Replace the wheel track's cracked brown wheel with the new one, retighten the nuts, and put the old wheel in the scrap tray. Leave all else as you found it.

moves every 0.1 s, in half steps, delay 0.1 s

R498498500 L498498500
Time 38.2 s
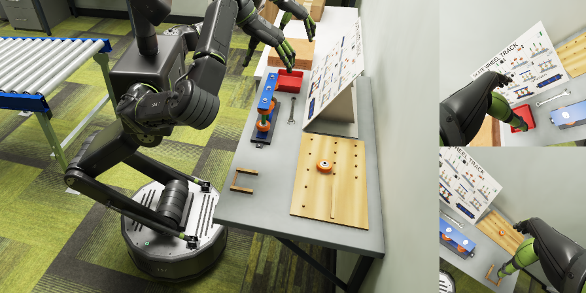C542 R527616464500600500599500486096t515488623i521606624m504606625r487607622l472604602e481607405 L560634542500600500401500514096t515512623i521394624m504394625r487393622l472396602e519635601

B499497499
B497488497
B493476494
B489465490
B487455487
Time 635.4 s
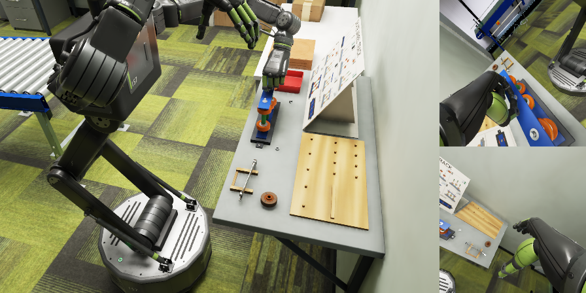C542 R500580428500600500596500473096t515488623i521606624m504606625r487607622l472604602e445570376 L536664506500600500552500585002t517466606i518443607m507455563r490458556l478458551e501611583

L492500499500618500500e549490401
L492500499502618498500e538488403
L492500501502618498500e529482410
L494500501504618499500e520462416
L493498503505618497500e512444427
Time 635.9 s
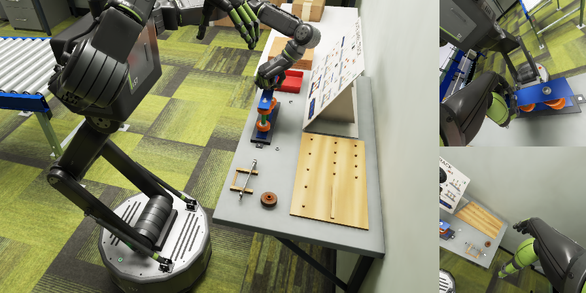C542 R500580428500600500596500473096t515488623i521606624m504606625r487607622l472604602e445570376 L535664506499600498600501493002t518466606i519443607m507455563r490458556l478458551e512609559

L493498503503596496500t501496498i501503498e504448450
L495498503502550498500t500499500i500501500
Lt499502500i500498500
Lt499504501i500496500
L498500502t499506501i499493500m500501502r500501502l500501501
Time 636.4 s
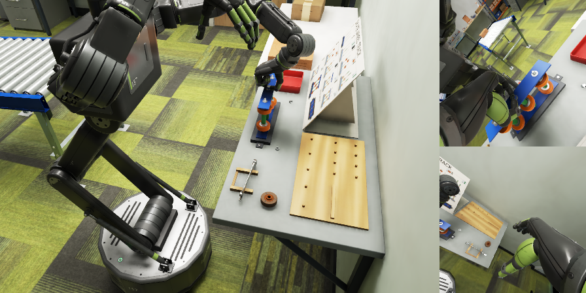C542 R500580428500600500596500473096t515488623i521606624m504606625r487607622l472604602e445570376 L535664506499600499582500442004t518468607i519442607m507455563r490458556l478458551e514600549

Lt499506501m500501506r500501504l500501503
Lt499502499l501502506
Lt500499499m500500506r500501506
L500498502500478500500m500500506r500501505l500501502
L500498500500432500500r500501505l500500502
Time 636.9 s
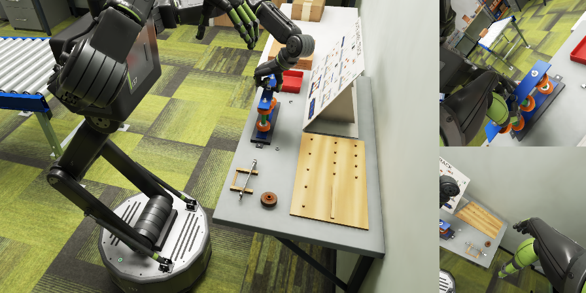C542 R500580428500600500596500473096t515488623i521606624m504606625r487607622l472604602e445570376 L535664506500600500582500443012t517472607i518435607m507456570r490459562l479461556e514600549

L500498498500398498500t500499500r500500502e493508541
L502498498500386498500r500500502
L502496500500382500500l500500502e479502576
L500496502498382500500
L502496502498382500500e462498595
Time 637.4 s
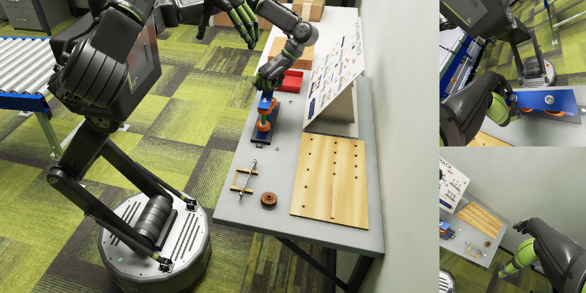C542 R500580428500600500596500473096t515488623i521606624m504606625r487607622l472604602e445570376 L535665506500600501593500536011t517471607i518435607m507456574r490460566l478461559e511602561

L502496500498382500500m500500501
L502498500498386500500e447486589
L502498502498390498500
L500496502498398498500
L498496500498416500500e461472542
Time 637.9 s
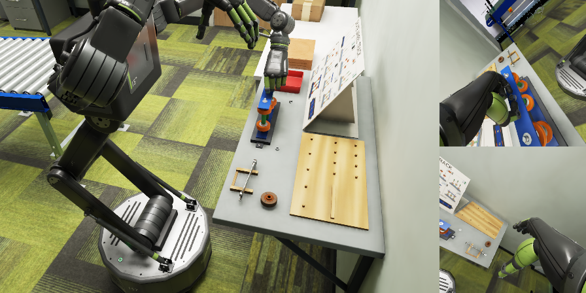C542 R500580428500600500596500473096t515488623i521606624m504606625r487607622l472604602e445570376 L537665507500600501515499599010t517471607i518435607m507456574r490460566l478461559e499600585

L498496500498430500500
L500496500500438498500
L500498500500440498500e484478512
L496498499500440500500e490500511
L496498501500440500500e494518513
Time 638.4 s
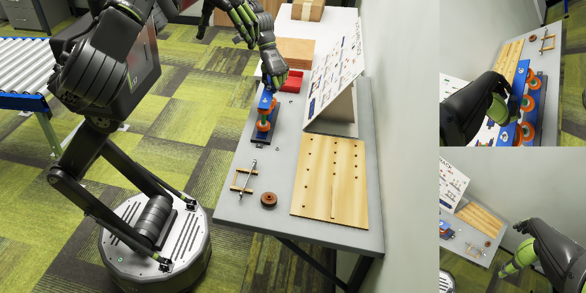C542 R500580428500600500596500473096t515488623i521606624m504606625r487607622l472604602e446570376 L537665507500600501454500589010t517471607i518435607m507456574r490460566l478461559e492593591

L498496502500440500500e501528508
L498496502500432500500e511536498
L498498502500420498500e520534487
L500498502500410498500
L498498500500400500500
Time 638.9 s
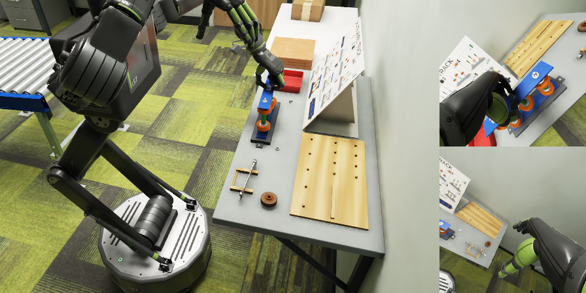C542 R500580428500600500596500473096t515488623i521606624m504606625r487607622l472604602e446570376 L536665508500600500409500542010t517471607i518435607m507456574r490460566l478461559e493600592

L496496499500390500500e561490415
L496498499502384500500
L496498499502382500500e556492394
L492500499502382500500e544480392
L492498501504384501500e530454393
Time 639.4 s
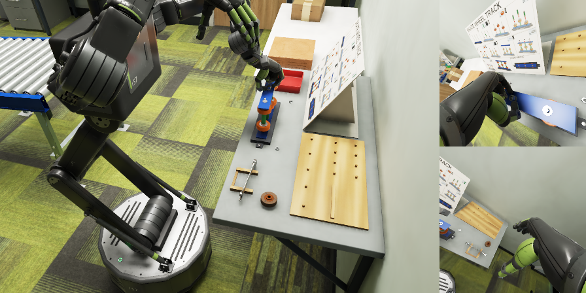C542 R500580428500600500596500473096t515488623i521606624m504606625r487607622l472604602e446570376 L536665508500600499418499443010t517471607i518435607m507456574r490460566l478461559e507600571

L492496501504384503500e517442399
L494496499502386500500e508454414
L496496499502424500500
L498496500
hold
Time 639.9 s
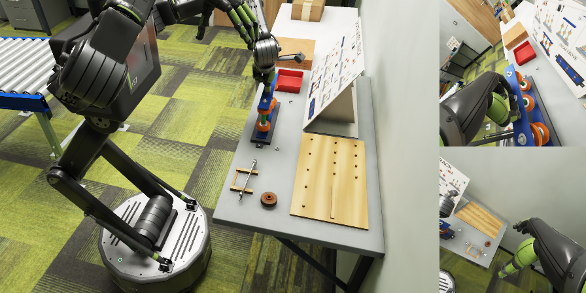C542 R500580428500600500596500473096t515488623i521606624m504606625r487607622l472604602e445570376 L535664507500600501490501400010t517471607i518435607m507456574r490460566l478461559e512590549

L498498502498500500500
hold
L498498500500500500500
Lt500495500i500504501
L498498502
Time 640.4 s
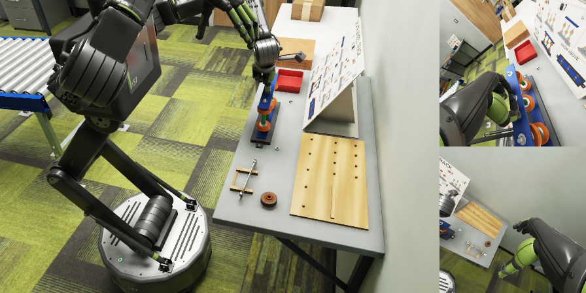C542 R500580428500600500596500473096t515488623i521606624m504606625r487607622l472604602e445570376 L535664507500600500491500400010t517471607i518435607m507456574r490460566l478461559e512590549

L498498502500506500500i501505500e498492500
L499498504500544500500t500499500i501505500e493484515
L501498504500588500500t500501499i500502499m500500499r500500499l501500500
L501498504500610500500t500498497i500503497m500500497r500500497l501500498e480478560
L501498504500616500500t500494496i501505496
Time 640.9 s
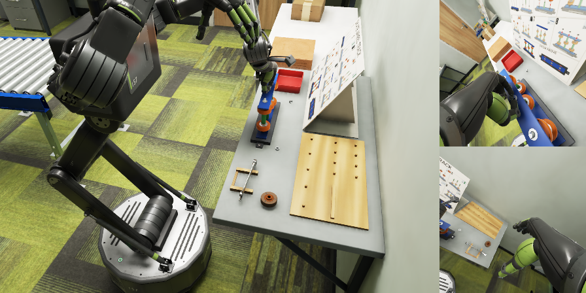C542 R500580428500600500596500473096t515488623i521606624m504606625r487607622l472604602e445570376 L535665508500600500449500414005t518468607i518441608m507456574r490460566l479461559e510587553

L502496502500616500500m500500497r500500497l501500497
L502496500498616500500t500493498i501506498m500500497r500500497
L502496498498616500500i501506498m500500497r500500497l500500498e453534614
L502496498498614500500m500500497r500500497l500500498
L502496498498602500500t501493497i501507497m500500497r500500497l500500498
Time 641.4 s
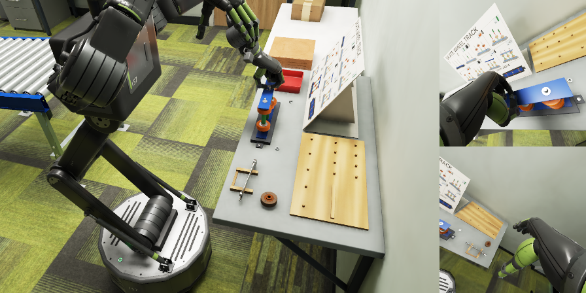C542 R500580428500600500596500473096t515488623i521606624m504606625r487607622l472604602e445570376 L536664508499600501400499505001t518466606i518442607m507456569r490460561l479461555e501589578

L500498498498590500500m500500497l500499498e459512554
L500498498498580500500m500500497r500499497l500499498
L498498498498572500500
L498498498498564500500m500499498l500499498
L498498498500562500500m500499498r499499499e501528508
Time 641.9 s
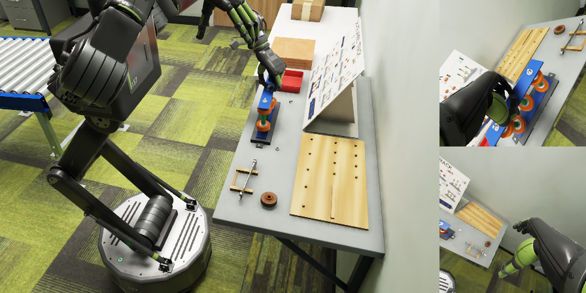C542 R500580428500600500596500473096t515488623i521606624m504606625r487607622l472604602e445570376 L537664507500600500433499574001t518465606i518442607m507456565r491459557l479460552e491593592

L498498498500562498500e505546509
L498498498500566498500e512556500
L498498498500570500500t500493497r500498499e518554491
L498498498500574500500e526558480
L496498497500586500500
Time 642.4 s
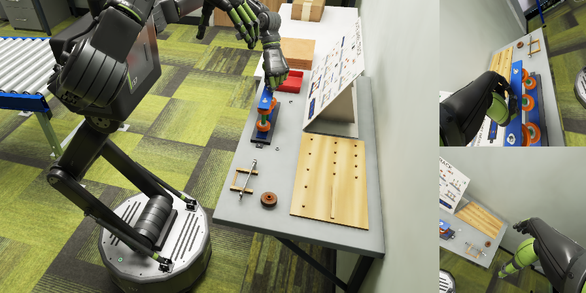C542 R500580428500600500596500473096t515488623i521606624m504606625r487607622l472604602e445570376 L537664507500600501487499599002t518465606i518443607m507455563r490458556l478459551e493604592

L496500497500602500500
L494500497500612500500
L494498497500616500500
L494498499500618500500e552500403
L492498499500618500500e542488402
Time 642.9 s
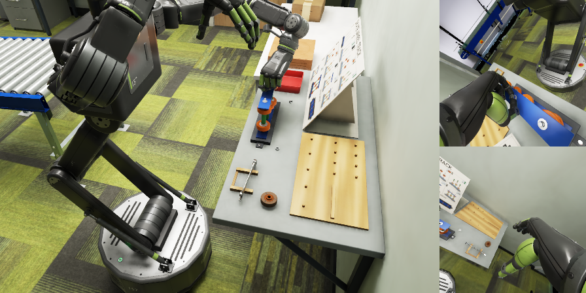C542 R500580428500600500596500473096t515488623i521606624m504606625r487607622l472604602e445570376 L536664506500600499576501565001t517465606i518443607m507455563r490457556l478459551e505612576

L492498501502616498500e533484408
L494498501503618496500e527474411
L493498503502618498500e517456422
L493498503502614498500t501494497i501505498e509444435
L495498503502578498500t500497499i500502499
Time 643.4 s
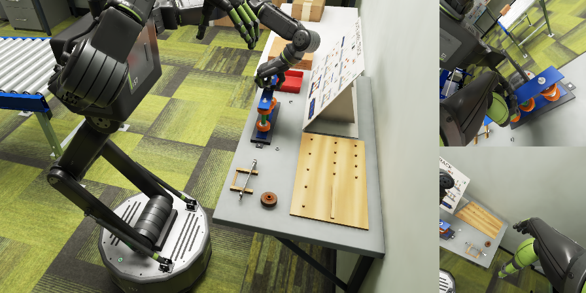C542 R500580428500600500596500473096t515488623i521606624m504606625r487607622l472604602e445570376 L535664506499600499593500463002t518466606i519443607m507455563r490457556l478459551e514606554

L497498504502532498500t499500500i500499500
Lt499503500i500497500
Lt499505500i500495500
L498500502t499506501i499493500m500501504r500501504l500500502
Lt499505500m500502507l500501503
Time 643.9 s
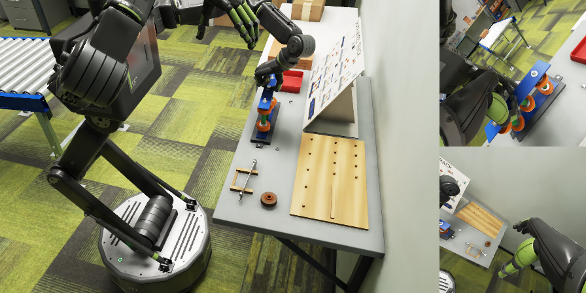C542 R500580428500600500596500473096t515488623i521606624m504606625r487607622l472604602e445570376 L535665507499600499582501442008t518470607i518439607m507455563r490457556l478459551e514601549

Lt500500499m500502507r500502507l501502506
L500498502500498498500t500498499m499500506
L500498500500462498500m499499505r500499503l500500503e499500508
L500498500500414498500r500500502l500500502
L502498500500388500500r500500502l500500502e492508547
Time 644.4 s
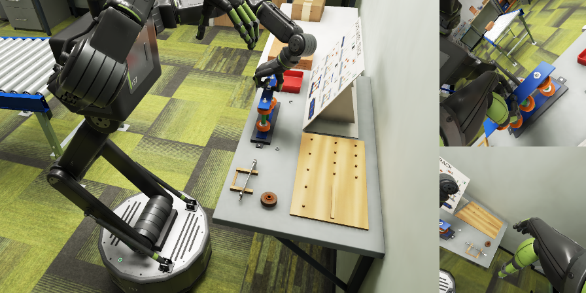C542 R500580428500600500596500473096t515488623i521606624m504606625r487607622l472604602e445570376 L535665506500600500591500459011t517471606i517434607m506457573r490458563l478460557e514601550

L502498500500384500500
L502496500498384500500r500501501e477502581
L500496500498382500500r500501501
L502496502498382500500e458496596
L502498502498382500500
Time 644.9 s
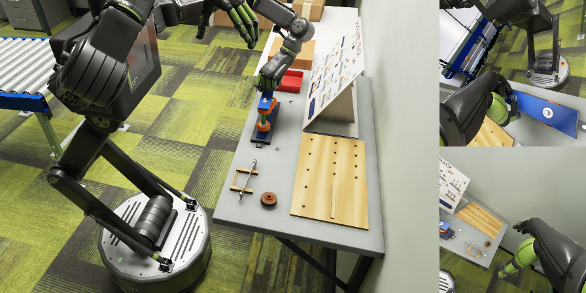C542 R500580428500600500596500473096t515488623i521606624m504606625r487607622l472604602e445570376 L536665506500600501579500562011t517471606i517434607m506457574r490460566l479461559e509602568

L500498502498386500500e445484586
L500496502498390498500
L498496500498404498500
L496496499498424500500
L498496500498436500500e477470517
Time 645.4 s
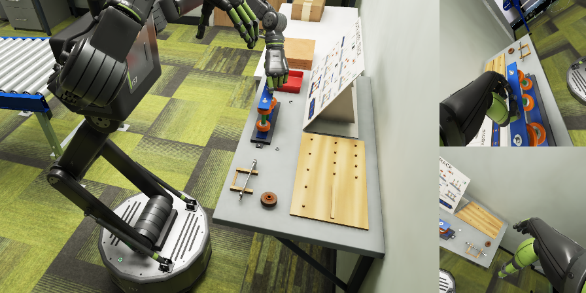C542 R500580428500600500596500473096t515488623i521606624m504606625r487607622l472604602e445570376 L537665507500600500493500600011t517471606i517434607m506456574r490460566l479461559e496598589

L500498500500438500500
L498498500500440500500e489486508
L496498501500440500500e492510513
L496498501500440500500e499526508
L498498502500438498500e503534507
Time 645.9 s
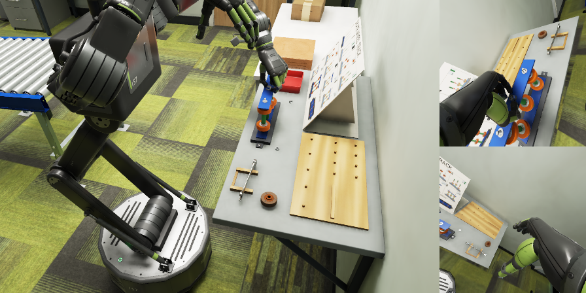C542 R500580428500600500596500473096t515488623i521606624m504606625r487607622l472604602e445570376 L537665507500600500441500580011t517471606i517434607m506457574r490460566l479461559e491594592

L498498502500428498500e513538496
L500496502500416500500
L500496500500406500500
L498498500500396498500
L496500499502386500500
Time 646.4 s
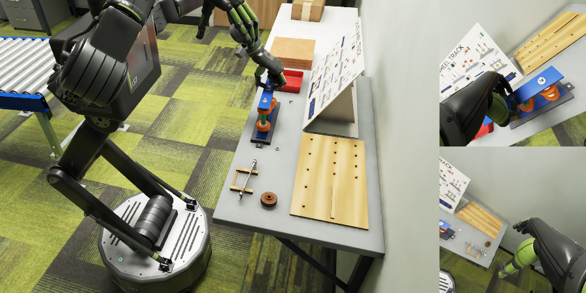C542 R500580428500600500596500473096t515488623i521606624m504606625r487607622l472604602e446570376 L537664508500600500402500518011t517471606i517434607m506457574r490460566l479461559e496600589

L496498499502382500500e562494395
L494498499502384500500
L492498499502382500500e540476395
L492498499502382502500e524442390
L494496499504382501500e512438401
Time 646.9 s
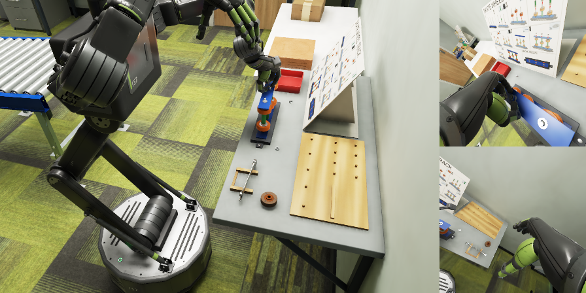C542 R500580428500600500596500473096t515488623i521606624m504606625r487607622l472604602e446570376 L536665508500600499438499421011t517471606i518434607m506456574r490460566l479461559e510598564

L494496499502400500500e506464426
L496496499502446502500
L498498502500484502500
hold
hold
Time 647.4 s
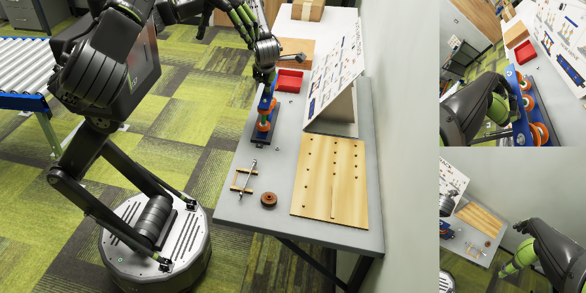C542 R500580428500600500596500473096t515488623i521606624m504606625r487607622l472604602e445570376 L535665507500600500491500400011t517471606i517434607m506456574r490460566l479461559e512590549

Lt500495500i500505500
L498498500500508500500
L500498500500548500500
L502498502500592500500i500505500e487480540
L501498504500612500500t500502500i500501500
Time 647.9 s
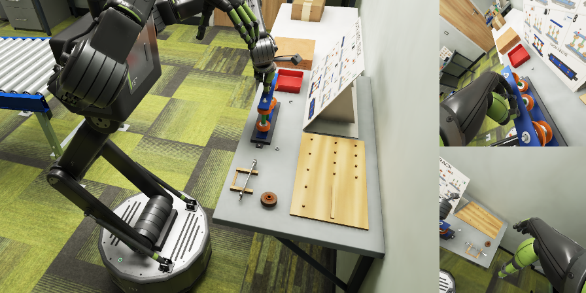C542 R500580428500600500596500473096t515488623i521606624m504606625r487607622l472604602e445570376 L535665507500600500467500406004t517467606i518438608m506457574r490460566l479461559e511589550

L501496504500616500500t500501499i500502499r500500499e473482577
L501498504500618500500t501497497i501504497m500500497r500500497l500500498
L500498500498618500500t501494497i501506497l501500497
L500498498498616500500m500500497r500500497e453536614
L502498498498614500500t500494498i501506498m500500497r500500497l501499498
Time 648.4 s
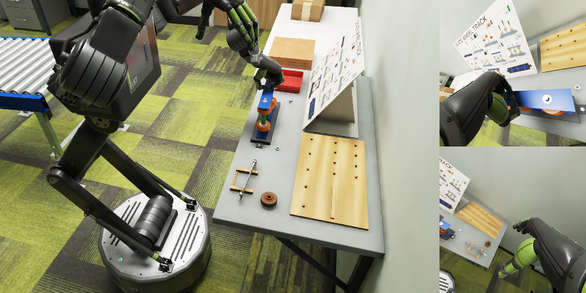C542 R500580428500600500596500473096t515488623i521606624m504606625r487607622l472604602e445570376 L536665508499600500401499485002t518466605i518442606m506457571r490460563l479461557e504587572

L502498500498602498500t500494498i501506498m500500497r500500497l500500498e448524583
L502496498498590498500i501506498m500500497r500500497l500500498
L500498498498580500500t500493498i501507498m500500497r500500497l500500498
L500498498498572500500t500493497i501507497m501500497l500499498
L500498498498564500500m501500497r500499498l500499498
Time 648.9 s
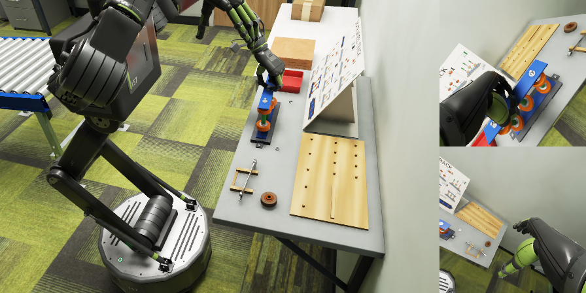C542 R500580428500600500596500473096t515488623i521606624m504606625r487607622l472604602e445570376 L536665507500600501425499566001t518466606i519443607m506456566r490460559l479460554e492593591

L500498498500562500500e501524506
L500498498500562500500m500499498l500499498e505546509
L500498498498566500500r499499499e512556500
L500498498498570500500e518556491
L499498496500574500500e526558480
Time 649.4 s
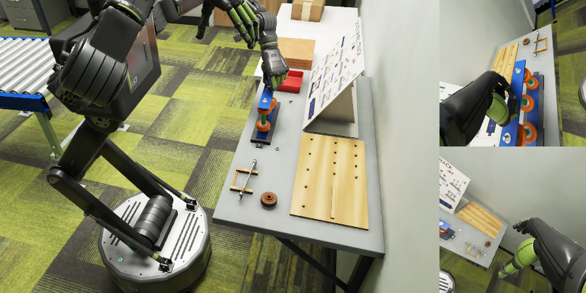C542 R500580428500600500596500473096t515488623i521606624m504606625r487607622l472604602e446570376 L537665507500600500475500597002t518466606i519443607m507456563r490459557l478459551e492601593

L499498496502588500500r500499499
L496498497500604500500
L496498497500614500500
L494498497502618500500
L494500497502618500500e553502399
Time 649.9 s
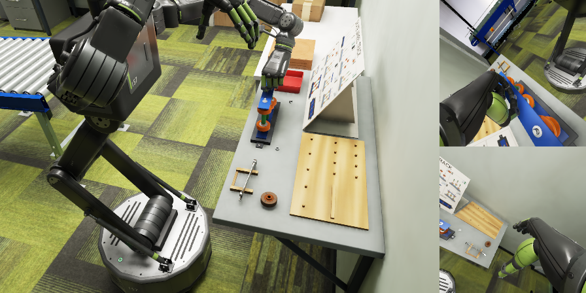C542 R500580428500600500596500473096t515488623i521606624m504606625r487607622l472604602e446570376 L536665506501600499561500579001t518466606i519443607m507455563r490458556l478458551e503611581

L494500499502618500500e547492398
L494498499502618500500
Re500502500 L494500501502618500500e525474411
L494500501504618499500e517450420
L495498503504614499500t500494498i501505498r500499500e509446435
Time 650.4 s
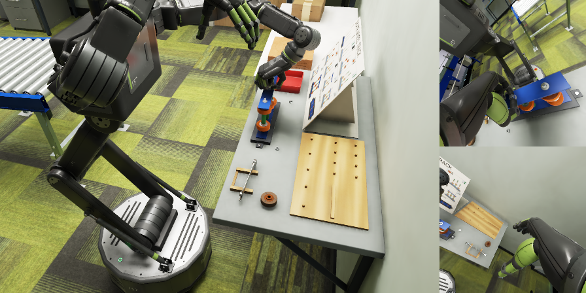C542 R500580428500600500596500473096t515488623i521606624m504606625r487607622l472604602e445570376 L535665506500600498598500483001t518466605i519443607m507455563r490458556l478458551e513609557

L496498501504574501500t500498499i500502499
L496498501504528501500t500501500i500499500r500501500e501486480
L498500502502506498500t500503500i500497500r500501500
Lt499505500i499496500
Lt499506501i499494500m500501504r500502502l500501501
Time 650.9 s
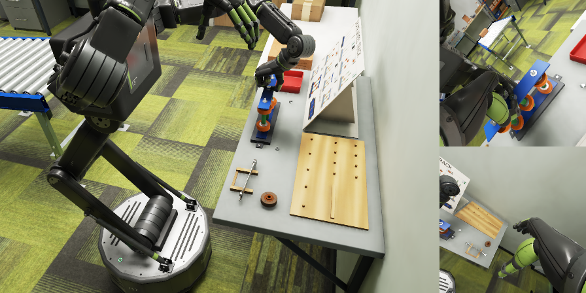C542 R500580428500600500596500473096t515488623i521606624m504606625r487607622l472604602e445570376 L535665506500600499582500442005t519468606i518440607m507455563r490458556l478458551e514601549

Lt499503500m500501507r500501506l501502505
Lm500501508r500500505l500501504
L498498502500496500500t500499500m499500506r500500504l500501503
L498498500500456500500m499500504r500500502l500500502
L500498498500412500500r500500502e497512528
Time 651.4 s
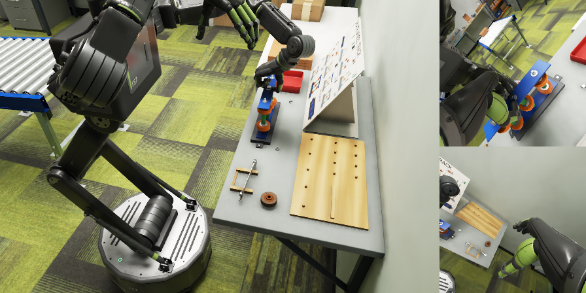C542 R500580428500600500596500473096t515488623i521606624m504606625r487607622l472604602e445570376 L535665506500600500584500446011t518472606i518435607m506457572r490459562l478460555e514601549

L502498498500390500500m500500502r500500502l500500502
L502496500500382500500r500500502e485506568
L500498500498382500500r500500502l500500502
L500498500498382500500r500500502e467496592
L500496502500382500500
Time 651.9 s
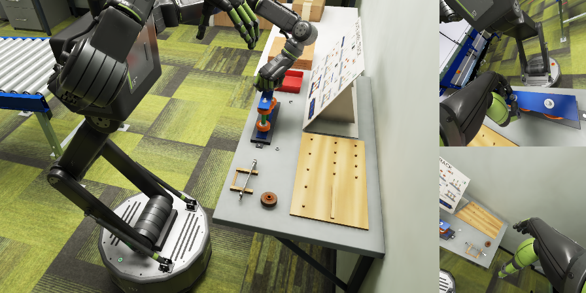C542 R500580428500600500596500473096t515488623i521606624m504606625r487607622l472604602e445570376 L536665506500600500589500545010t518471606i518435607m506457574r490459565l478460558e511603564

L502496502500384500500i500500501l501500501
L502496502498386498500e445488586
L502496502498392498500
L498496502498406500500e455472551
L498496500498424500500
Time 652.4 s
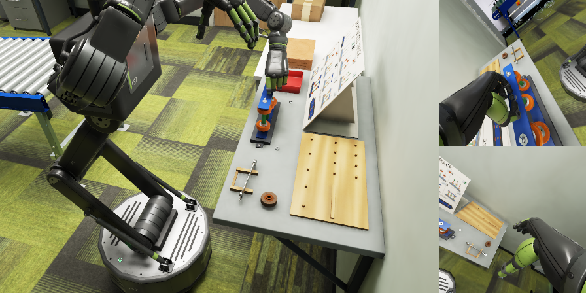C542 R500580428500600500596500473096t515488623i521606624m504606625r487607622l472604602e445570376 L537665507500600501506499600010t518471606i518435608m506457574r490460566l479460559e498600586

L498496498498436498500
L498498500498440498500
L496498501500440500500e489486506
L496498501500440500500e492504509
L498498502500440500500e499524508
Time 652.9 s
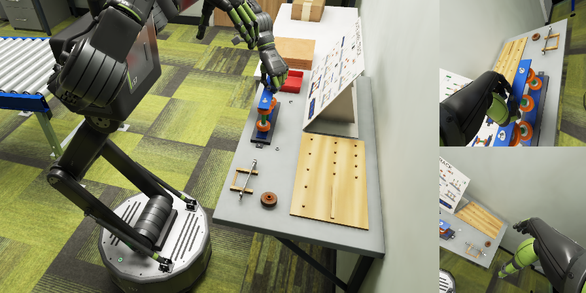C542 R500580428500600500596500473096t515488623i521606624m504606625r487607622l472604602e445570376 L537665507500600500449500586010t518471606i518435608m506457574r490460566l479460559e492593592

L500498502500438500500e506534503
L500498502500426500500e515540492
L498498502500416500500
L498498502500406498500
L496498499502394498500
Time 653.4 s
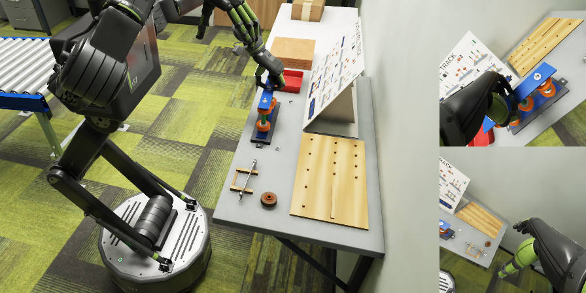C542 R500580428500600500596500473096t515488623i521606624m504606625r487607622l472604602e445570376 L537665508499600500406500535010t518471606i518435608m506457574r490460566l479460559e494601591

L496498499502386500500
L496498499502382500500e560492394
L494498499502382500500
L492498499502384500500e538472393
L492500501502384502500e523442394
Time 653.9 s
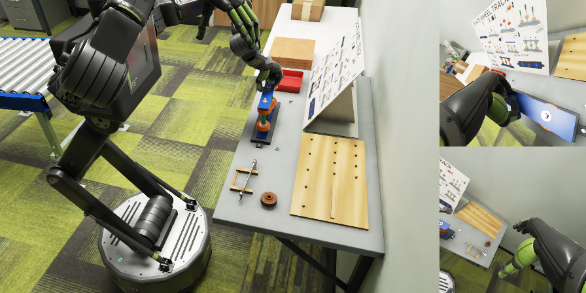C542 R500580428500600500596500473096t515488623i521606624m504606625r487607622l472604602e445571376 L536665508500600499424500435010t518471606i518435608m506457574r490460566l479460559e508600568

L494498501502382502500e512442403
L494498499502402502500e505468430
L496496499502450500500
L498496502500486500500
L497498504
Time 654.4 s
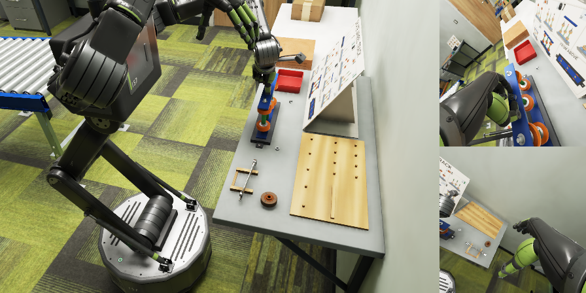C542 R500580428500600500596500473096t515488623i521606624m504606625r487607622l472604602e445570376 L535665507500600500490500400010t518471606i518435608m506457574r490460566l479460559e512590549

hold
Lt500495500i501505500
hold
L500498500500522500500i500505500
L502498502500568500500t500502500i500501500
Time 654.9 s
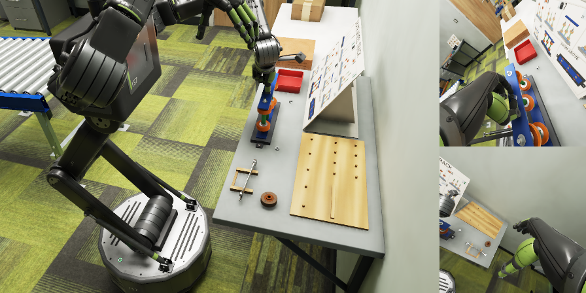C542 R500580428500600500596500473096t515488623i521606624m504606625r487607622l472604602e445570376 L535665507500600500489500401005t518468606i518439608m506457574r490460566l479460559e512590549

L501496504500602500500t500500499i500502499m500500499r500500499e484476548
L499496504500614500500t501497497i501504497m500500497r500500497l500500498
L500498502500616500500t501493497i501506496e473488581
L502498500500616500500m500500497r500500497l501500497
L502498498498618500500t500494498i501506498m500500497r500500497e458528611
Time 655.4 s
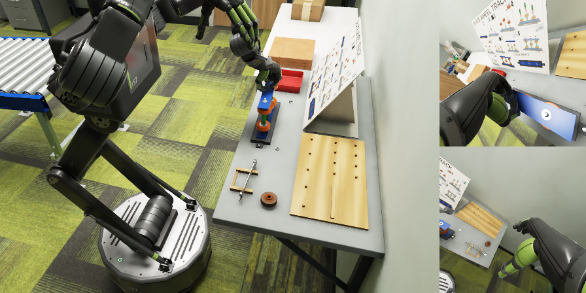C542 R500580428500600500596500473096t515488623i521606624m504606625r487607622l472604602e445570376 L536665508499600501412500452002t519466605i519442606m506457571r490460564l479460557e507586563

L502498498498618500500m500500497l501500498
L502496500498610500500t500494498i501506498m500500497r500500497l500500498
L502496498498596500500i501506498m500500497l500500498
L500498498498584500500t500493497i501507497m500500497r500500497l500500498e464508545
L500498498498576500500m500500497l500499498
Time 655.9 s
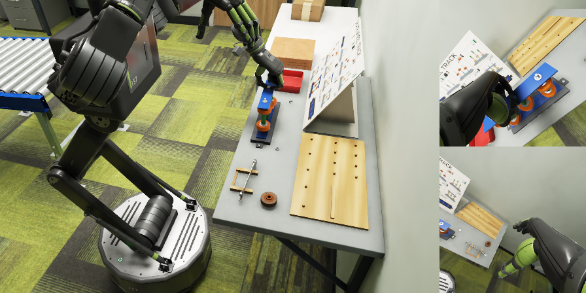C542 R500580429500600500596500473096t515488623i521606624m504606625r487607622l472604602e445570376 L536665508499600501412499548001t518466606i519443607m506457567r491460560l479460554e495593588

L500498498500568500500
L500498498500562500500m500499498r499499498l500499498
L499498496498560500500e503528505
L499498496498564500500e507554507
L498498498500568500500m500499499r500498499l500499499e514562498
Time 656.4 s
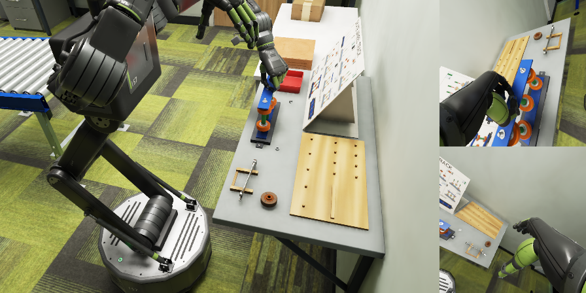C542 R500580428500600500596500473096t515488623i521606624m504606625r487607622l472604602e445570376 L537665507500600500456500590001t518466606i519443607m506456563r490459557l479459551e492595592

L496500497500572500500e520560489
L497500495500580500500e531560473
L496500497502598500500
L494500497502612502500
L494500497500618502500
